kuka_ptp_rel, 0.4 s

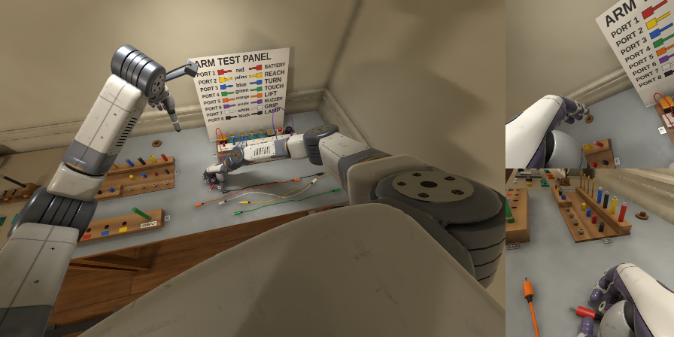R joints 52 28 -94 64 121 -22 -26, 529 -39 8, -30 42 -86, 81 59 0, 11, tips 17 28 106, 17 66 108, 7 43 74, -10 40 66, -22 39 59. L joints 64 7 -53 88 25 -99 53, 625 -13 356, 0 0 -100, -100 0 0, 96, tips 15 12 123, 21 -106 124, 4 -106 125, -13 -107 122, -28 -104 102. Torso joints 843. Base. Camera 112 -32 741, 48 -25 -84, -46 -89 0

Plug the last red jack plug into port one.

R: PTP_REL {A1 -1.27, A2 -0.82, A3 1.33, A4 -1.75, A5 0.30, A6 -0.61, A7 -1.73}
R: GRIP(11.5)
